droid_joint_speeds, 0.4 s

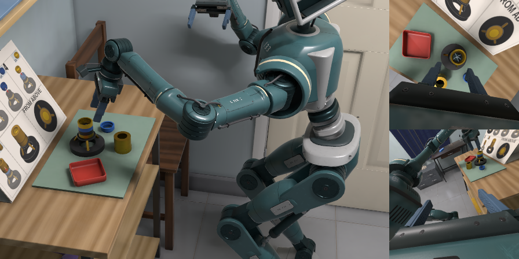R joints 48 31 -8 119 -69 92 -14, 362 -96 223, -8 92 -38, 99 4 -11, 110. L joints 100 63 -81 89 -101 94 58, 536 408 140, 33 12 -94, 53 -84 8, 60. Torso joints 253. Base. Camera -174 1726 1090, 25 -79 -56, -95 -31 2

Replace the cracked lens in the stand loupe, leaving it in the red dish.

[0.00, 0.00, 0.00, 0.00, 0.00, 0.00, 0.00, 0.00, -0.07, 0.00, -0.02, -0.01, -0.24, -0.32, -0.45, 0.46, 0.000, 0.000, 0.000, 0.000]
